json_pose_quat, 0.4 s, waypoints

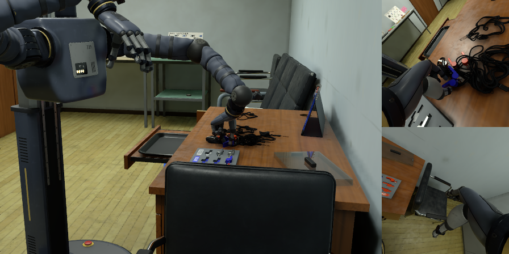R 471 -236 1116, 0 0 -100, 100 0 0, 96, tips 15 -12 123, 21 106 124, 4 106 125, -13 107 122, -28 104 102. L 509 327 784, 4 12 -99, 93 -37 -1, 10, tips 15 -29 125, 15 -65 125, 7 -44 74, -10 -40 66, -22 -40 58. Base. Camera 1122 -1148 1234, -45 86 -24, 89 46 1
{"right": {"position": [0.471, -0.236, 1.116], "rotation": [0.000, -0.707, -0.707, 0.000], "gripper": 0.096, "thumb": [0.015, -0.012, 0.123], "index": [0.021, 0.106, 0.124], "middle": [0.004, 0.106, 0.125], "ring": [-0.013, 0.107, 0.122], "little": [-0.028, 0.104, 0.102]}, "left": {"position": [0.509, 0.327, 0.784], "rotation": [0.039, -0.826, -0.560, -0.052], "gripper": 0.010, "thumb": [0.015, -0.029, 0.125], "index": [0.015, -0.065, 0.125], "middle": [0.007, -0.044, 0.074], "ring": [-0.010, -0.040, 0.066], "little": [-0.022, -0.040, 0.058]}, "base": [0.000, 0.000, 0.000]}

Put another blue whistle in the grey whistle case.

{"left": {"position": [0.509, 0.327, 0.782], "rotation": [0.039, -0.826, -0.560, -0.053], "gripper": 0.006, "thumb": [0.015, -0.035, 0.124], "index": [0.015, -0.063, 0.125], "middle": [0.006, -0.044, 0.075], "little": [-0.021, -0.039, 0.060]}}
